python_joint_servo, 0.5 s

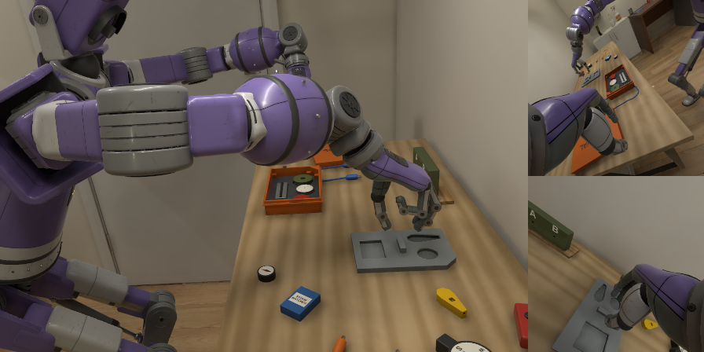R joints 145 60 -121 97 65 -56 64, 614 -333 60, 0 0 -100, 96 -28 0, 34, tips 15 23 125, 23 73 126, 6 71 125, -10 40 66. L joints 116 40 -71 65 114 -90 -73, 585 190 92, 0 0 -100, 15 99 0, 22, tips 16 -21 125, 15 -72 126, 7 -43 74, -10 -40 66. Torso joints 302. Base. Camera 307 -918 451, 14 90 -41, 97 -20 -11
right.servo_j([2.534, 1.045, -2.106, 1.700, 1.130, -0.970, 1.120])
right.gripper.move(0.034)
right.move_thumb(0.015, 0.023, 0.125)
right.move_index(0.023, 0.073, 0.126)
right.move_middle(0.006, 0.071, 0.125)
right.move_ring(-0.010, 0.040, 0.066)
left.servo_j([2.030, 0.704, -1.232, 1.129, 1.994, -1.571, -1.277])
left.gripper.move(0.022)
left.move_thumb(0.016, -0.021, 0.125)
left.move_index(0.015, -0.072, 0.126)
left.move_middle(0.007, -0.043, 0.074)
left.move_ring(-0.010, -0.040, 0.066)
torso.move(0.302)
base.move(0.000, 0.000, 0.000)

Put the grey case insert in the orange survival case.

right.gripper.move(0.029)
right.move_thumb(0.015, 0.025, 0.124)
right.move_index(0.023, 0.068, 0.125)
right.move_middle(0.006, 0.068, 0.125)
right.move_ring(-0.010, 0.040, 0.065)
left.move_thumb(0.015, -0.021, 0.125)
left.move_index(0.015, -0.071, 0.126)
